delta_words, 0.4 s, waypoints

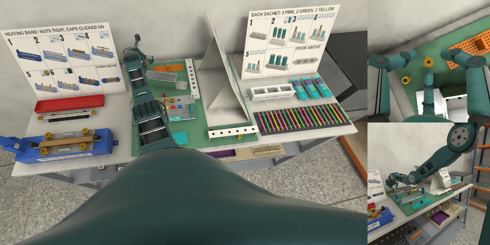R -203 622 675, 18 80 57, 71 30 -64, 47, tips 0 -32 152, 28 16 152, -27 16 153. Base. Head -7 62. Camera 673, 0 88 47, 100 0 0

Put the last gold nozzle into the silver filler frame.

R down 1 away 1 ccw 1 close 9t500505500i496498500m504497500
